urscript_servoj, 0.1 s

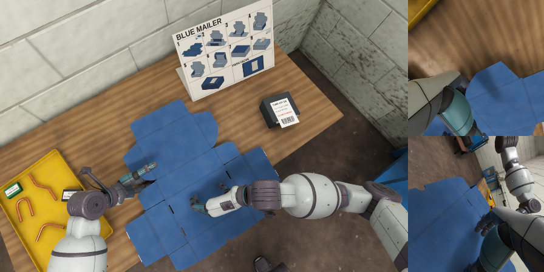R joints 41 36 -40 130 38 -62 -41, 556 -11 51, 56 2 -83, 3 100 5, 84, tips 21 6 154, 30 110 155, 6 110 154. L joints 70 46 -52 92 95 -71 121, 732 119 90, 0 -97 -22, 0 -22 97, 119, tips 21 14 152, 30 -130 153, 5 -130 155. Torso joints 468. Base. Camera 483 57 978, 28 -18 -94, -56 -83 0
servoj([0.7127, 0.6282, -0.7065, 2.2743, 0.6546, -1.0862, -0.7224]) # right
rq_move(75) # right
set_thumb([0.021, 0.006, 0.154]) # right
set_index([0.030, 0.110, 0.155]) # right
set_middle([0.006, 0.110, 0.154]) # right
servoj([1.2281, 0.8094, -0.9142, 1.6124, 1.6597, -1.2392, 2.1034]) # left
rq_move(0) # left
set_thumb([0.021, 0.014, 0.152]) # left
set_index([0.030, -0.130, 0.153]) # left
set_middle([0.005, -0.130, 0.155]) # left
set_torso([0.468])
set_base([0.000, 0.000, 0.0000])

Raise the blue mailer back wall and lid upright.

servoj([0.7093, 0.6224, -0.7116, 2.2614, 0.6322, -1.0700, -0.7318]) # right
rq_move(34) # right
set_thumb([0.021, -0.005, 0.154]) # right
set_index([0.030, 0.121, 0.155]) # right
set_middle([0.006, 0.121, 0.154]) # right
servoj([1.2283, 0.8098, -0.9144, 1.6133, 1.6591, -1.2392, 2.1043]) # left
set_index([0.031, -0.129, 0.153]) # left
set_middle([0.006, -0.131, 0.155]) # left
set_base([0.000, 0.000, 0.0001])
